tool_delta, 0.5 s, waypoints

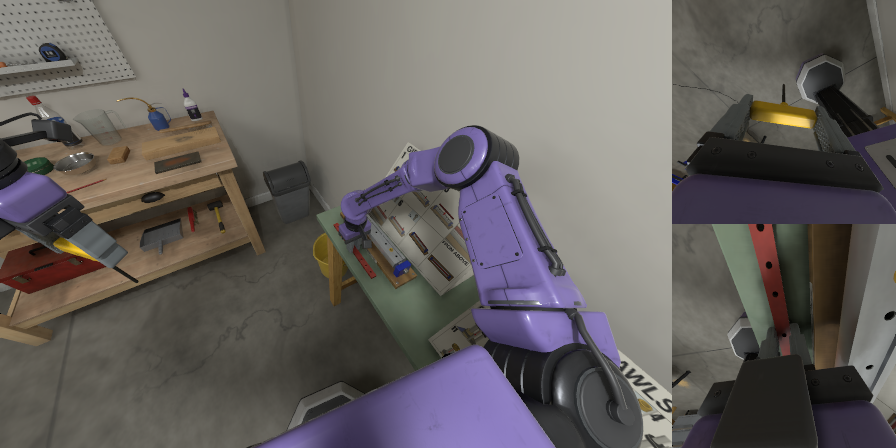R 61 672 466, 1 100 0, 87 -1 49, 19. L -360 276 189, 0 100 0, 97 0 -26, 83. Base. Camera 688, 0 76 65, 100 0 0

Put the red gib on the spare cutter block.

R499504433500499500481 L500500500500500501490 B500500500
